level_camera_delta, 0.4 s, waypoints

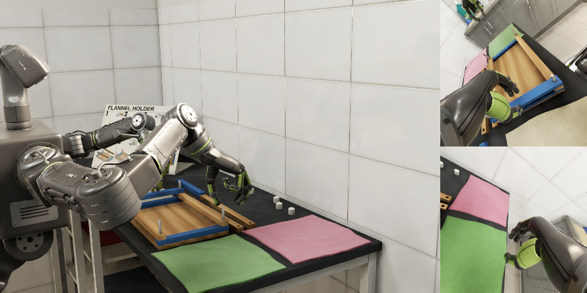R 6 372 1121, 0 100 0, 99 0 16, 32, tips 15 24 124, 24 70 125, 7 71 125, -10 40 66, -21 39 59. L -235 467 1573, 0 100 -2, -47 2 88, 26, tips 16 -27 124, 24 -67 126, 7 -67 125, -10 -43 56, -22 -41 51. Base. Camera 549, -1 21 98, 100 3 0

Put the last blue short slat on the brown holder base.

R500500500500500500501t500500500i500500500m500500500r500500500l501500500 L500498501500500500507t500504500i500496500m500496500r500504508l501502505
